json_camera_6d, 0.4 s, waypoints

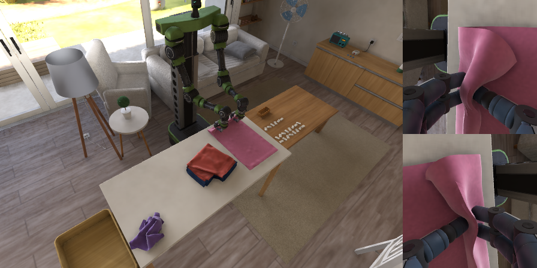R 135 -56 1831, -35 22 91, -45 -89 4, 3, tips 0 -9 143, 12 10 146, -12 11 146. L 285 -142 1917, -36 23 90, 48 88 -3, 0, tips 0 6 142, 12 -11 145, -12 -11 146. Base. Camera 2140, 5 -66 -75
{"right": {"position": [0.135, -0.056, 1.831], "rotation": [-0.820, 0.399, -0.410, -0.454, -0.890, 0.044], "gripper": 0.003, "thumb": [0.000, -0.009, 0.143], "index": [0.012, 0.010, 0.146], "middle": [-0.012, 0.011, 0.146]}, "left": {"position": [0.285, -0.142, 1.917], "rotation": [0.801, -0.419, 0.428, 0.476, 0.879, -0.031], "gripper": 0.000, "thumb": [0.000, 0.006, 0.142], "index": [0.012, -0.011, 0.145], "middle": [-0.012, -0.011, 0.146]}, "base": [0.000, 0.000, 0.000]}

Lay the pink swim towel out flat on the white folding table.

{"right": {"position": [0.125, -0.068, 1.837], "rotation": [-0.820, 0.399, -0.410, -0.502, -0.845, 0.182], "gripper": 0.000, "thumb": [0.000, -0.001, 0.140], "index": [0.012, 0.002, 0.143], "middle": [-0.012, 0.002, 0.143]}, "left": {"position": [0.275, -0.154, 1.922], "rotation": [0.801, -0.416, 0.431, 0.525, 0.834, -0.170], "gripper": 0.001, "thumb": [0.000, 0.001, 0.140], "index": [0.012, -0.004, 0.143], "middle": [-0.012, -0.004, 0.143]}, "base": [0.000, 0.000, 0.000]}
